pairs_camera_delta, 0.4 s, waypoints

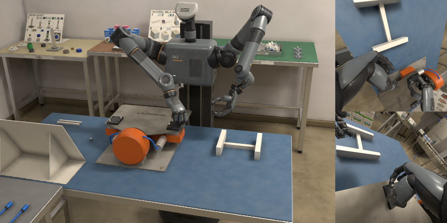R 58 60 1962, 1 90 43, 48 37 -79, 1, tips 17 32 108, 25 55 108, 6 45 64, -14 42 56. L 236 -19 1997, -96 25 -14, -22 -95 -20, 34, tips 17 -22 124, 26 -72 125, 6 -72 124, -15 -72 121. Base. Camera 990, -3 -91 -41

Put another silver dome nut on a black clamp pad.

R: position x=+0 y=-1 z=-1 rotation rx=-0.1 ry=+36.8 rz=+16.9 grip=-1 thumb thumb_x=+3 thumb_y=+7 thumb_z=-3 index index_x=+0 index_y=-4 index_z=-2 middle middle_x=+0 middle_y=+0 middle_z=+0 ring ring_x=+0 ring_y=-1 ring_z=+0 | L: position x=+1 y=+0 z=+0 rotation rx=+0.0 ry=+0.0 rz=+0.1 grip=+1 thumb thumb_x=+0 thumb_y=-1 thumb_z=-1 index index_x=+0 index_y=+0 index_z=+0 middle middle_x=+0 middle_y=+0 middle_z=+0 ring ring_x=+0 ring_y=+0 ring_z=+0 | base forward=+0 left=+0 turn_left=+0.0
